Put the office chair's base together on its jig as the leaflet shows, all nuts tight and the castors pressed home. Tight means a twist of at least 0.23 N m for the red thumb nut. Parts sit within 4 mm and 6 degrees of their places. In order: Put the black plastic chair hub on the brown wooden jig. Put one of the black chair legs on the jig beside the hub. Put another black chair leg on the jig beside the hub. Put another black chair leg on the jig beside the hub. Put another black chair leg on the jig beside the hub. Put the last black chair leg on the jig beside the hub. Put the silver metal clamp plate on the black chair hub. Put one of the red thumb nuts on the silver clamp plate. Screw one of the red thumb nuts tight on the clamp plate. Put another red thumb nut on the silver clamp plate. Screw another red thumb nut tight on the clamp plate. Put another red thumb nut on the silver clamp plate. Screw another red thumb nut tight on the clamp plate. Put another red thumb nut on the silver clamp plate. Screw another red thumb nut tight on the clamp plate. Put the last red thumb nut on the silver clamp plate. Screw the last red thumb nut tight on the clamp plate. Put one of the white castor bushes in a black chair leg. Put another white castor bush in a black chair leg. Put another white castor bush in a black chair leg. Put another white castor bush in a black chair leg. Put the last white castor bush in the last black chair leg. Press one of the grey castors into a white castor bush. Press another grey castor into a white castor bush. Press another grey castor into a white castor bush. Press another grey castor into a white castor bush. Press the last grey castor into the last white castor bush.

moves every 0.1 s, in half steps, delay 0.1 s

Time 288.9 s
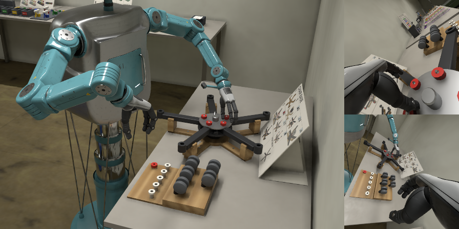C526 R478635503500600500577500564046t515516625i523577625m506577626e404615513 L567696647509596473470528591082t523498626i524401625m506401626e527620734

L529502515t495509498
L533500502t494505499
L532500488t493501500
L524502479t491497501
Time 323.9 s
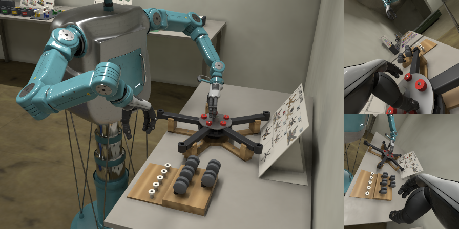C526 R478635503500600500577500564046t515516625i523577625m506577626e404616513 L550696657497596472507528596081t522497626i524401625m507401625e524614739

L536502505t494511498
L535500491t493507498
L526500479t491502499
L512498469t491496501
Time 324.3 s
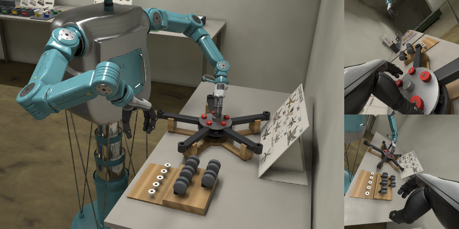C526 R478635504500600500577500564046t515516625i523577625m506577626e404616513 L556696657498596473506527596096t520514622i524401625m507401625e525615738

L494500469t493493502
L480500471t497491502
L470500483t501490503
L464500495t505491503
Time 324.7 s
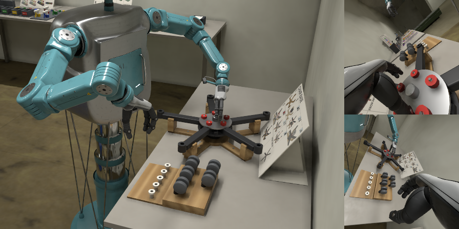C526 R478635503500600500577500564046t515516625i523577625m506577626e404616513 L555696651498596473507527596094t507510623i524401625m507401625e526618736

L466502513t508494502
L472504526t511499501
L490502532t510504500
L504502534t507508499
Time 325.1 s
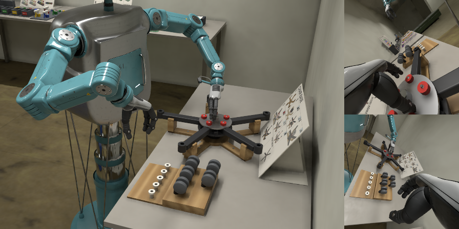C526 R478635503500600500577500564046t515516625i523577625m506577626e404616513 L550696654498596472507528596080t514496626i524401625m507401625e525616738

L520500529t503511498
L528502521t498512497
L536502505t494511497
L533500494t491508498
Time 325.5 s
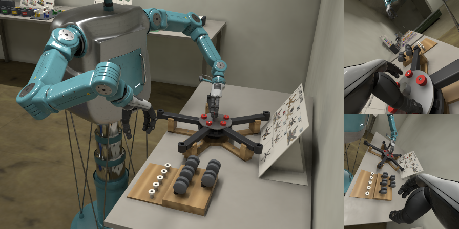C526 R478635503500600500577500564046t515516625i523577625m506577626e404616513 L552696658497596472506528596087t524503625i524401625m507401625e524614739

L523500492t490503499
Lt489498501
Lt491495501
Lt494493502
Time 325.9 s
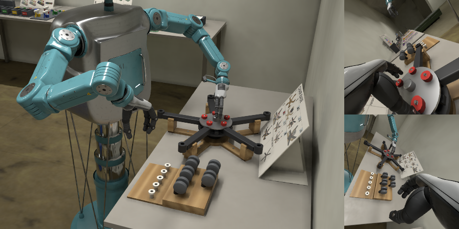C526 R478635503500600500577500564046t515516625i523577625m506577626e404616513 L557696657498596473506527596096t514513622i524401625m507401625e525616738

L500500498t497494501
L502500487t500495501
L503502475t502496501
L494502471t504496501
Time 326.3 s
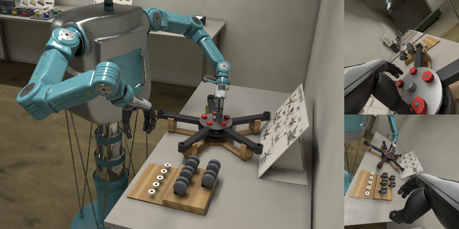C526 R478635503500600500577500564046t515516625i523577625m506577626e404616513 L557696655498596473507527596092t509508623i524401625m507401625e525617737

L481500475t505495502
L469500486t506496501
L465500499t508497501
L468502514t508500501
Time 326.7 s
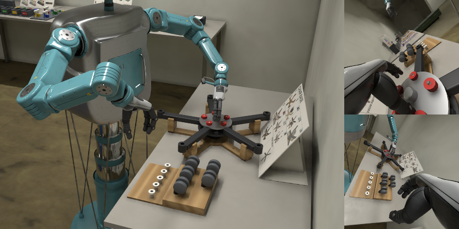C526 R478635503500600500577500564046t515516625i523577625m506577626e404616513 L553696651498596473507528596085t510501625i524401625m507401625e526618736

L478502525t507504500
L493502530t504506499
L504502532t502509498
L517500527t499508498
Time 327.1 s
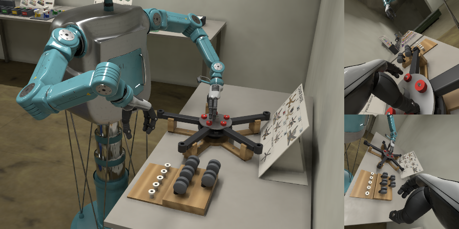C526 R478635503500600500577500564046t515516625i523577625m506577626e404616513 L550697655498596472507528596085t521501626i524401625m507401625e524615739

L528500521t496508498
L530500517t494505499e504498497
L523498516t493499500i500502500m500504500e506494497
L507488517t495494501i500501500m500502500
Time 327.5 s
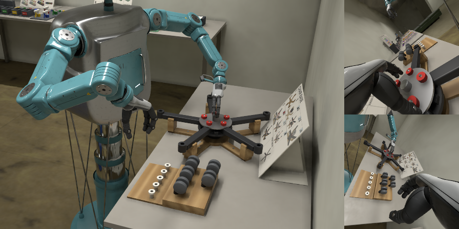C526 R478635503500600500577500564046t515516625i523577625m506577626e404616513 L554696660498596472507528596093t518509624i524401625m507401625e524614739

L493478518502500500500t499489502i500502501m500503501
L491480518510500498500t500496501i500502500m500503501
L497488517518500499500t500494500i500507500m500508500
L501498516522500500500t500491499i500509499m500512499
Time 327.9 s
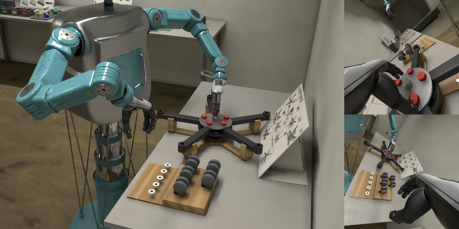C526 R478635503500600500577500564046t515516625i523577625m506577626e404615513 L554693664499597477507523597081t516501625i524404626m506405626e524609741

L501506516524500499500i500510499m500512499
L500512512524500499500t500490499i500511499m500512500
L502516508524500497500t500489500i500513500m500512500
L500520500516500499500t500489500i500512500m500504500
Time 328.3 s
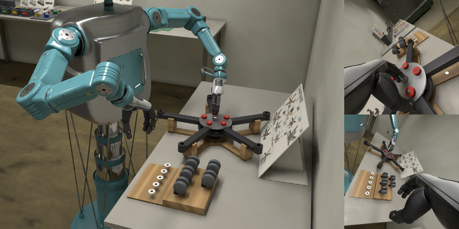C526 R478635503500600500577500564046t515516625i523577625m506577626e404616513 L554695667499600494507506600055t516490624i524418625m506421625e524607741

L501524494508500498500t500491500i500504500m500504500
L501524496t500497500i500503500m500503500
L502520498t500497500
L499520504m500500501
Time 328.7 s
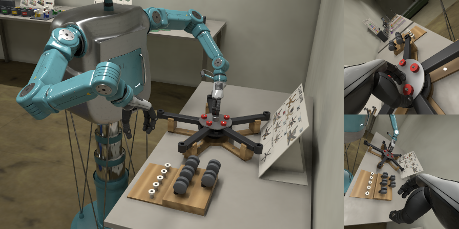C526 R478635503500600500577500564046t515516625i523577625m506577626e404615513 L555698666501600499507501600038t516480624i524426625m506428624e525610739

Lt500493499i500504500m500502501
Lt501488498i499507499m500505500
Lt501487497i499507499m500506499
Lt499503500i500497500m500498501
